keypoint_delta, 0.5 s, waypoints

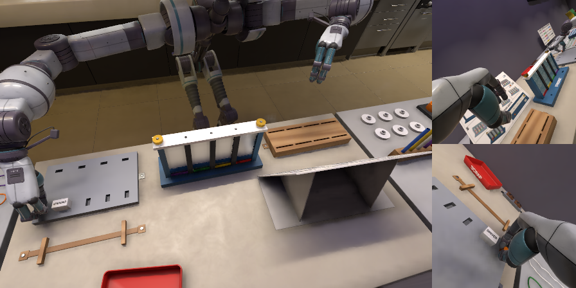R -517 644 272, -16 98 -7, 33 -2 -94, 6, tips 22 45 153, 30 69 154, 6 73 155. L 350 426 651, -17 89 -42, 34 45 83, 31, tips 21 -32 153, 30 -83 155, 6 -84 155. Camera 669, 2 78 63, 100 -2 0

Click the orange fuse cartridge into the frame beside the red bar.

R509465514503500491501501503t501513496i500491497m500493497 L500500500t500500500i500500500m500500500
